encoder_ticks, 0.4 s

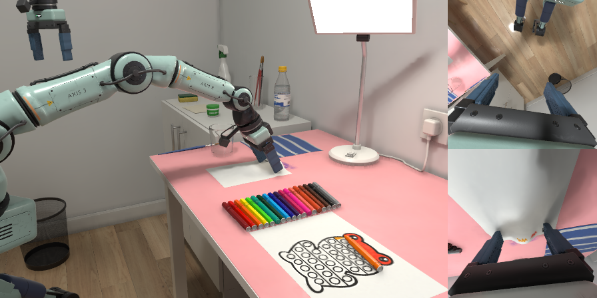R joints 27 49 -20 48 1 39 8, 468 -612 18, 31 -32 -89, 72 69 0, 84. L joints -46 20 2 74 -21 93 46, 296 -27 334, 0 0 -100, 0 100 0, 94. Torso joints 243. Camera -572 -891 425, 88 36 -32, 37 -93 -3
2351,2604,1826,2589,2065,2490,2141,84,1529,2278,2067,2895,1805,3109,2569,94,243

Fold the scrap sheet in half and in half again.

2353,2611,1826,2575,2065,2501,2141,74,1529,2279,2067,2894,1805,3110,2569,94,243
